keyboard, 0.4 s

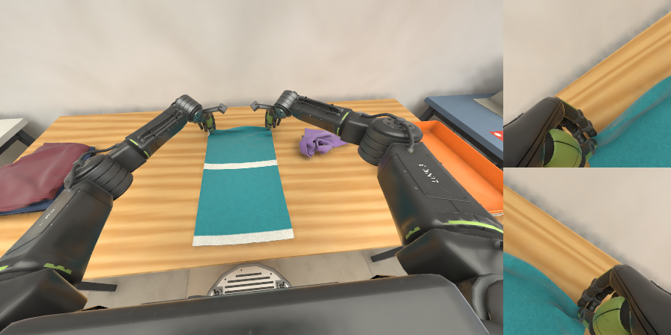R 77 486 612, -9 99 7, -6 -8 100, 0, tips 17 44 122, 22 58 125, 4 58 126, -12 52 122, -28 54 110. L -176 486 588, 7 99 8, 7 7 -99, 0, tips 19 -45 121, 23 -60 126, 3 -58 125, -13 -53 121, -28 -55 110. Base. Head -5 52. Camera 526, 0 79 61, 100 0 0

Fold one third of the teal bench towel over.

R> d1 r29 s21 i3 L> d1 r29 s19 i3 j1 ring 0 1 0
